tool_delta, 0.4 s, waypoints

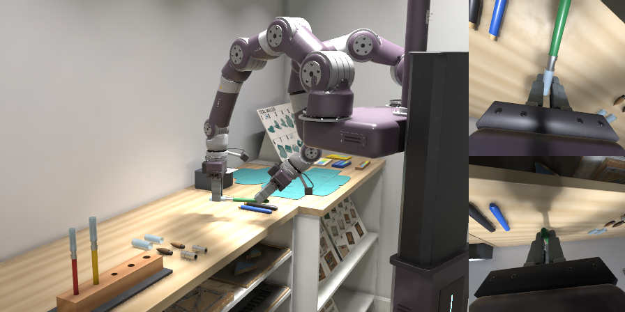R 82 454 1562, -70 71 12, -16 0 -99, 12. L -54 457 1586, 1 100 -1, -16 0 -99, 17. Base. Camera 1396, 0 20 98, 100 0 0

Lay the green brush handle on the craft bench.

R500500500500500500488 L493500500500500499495 B500500500
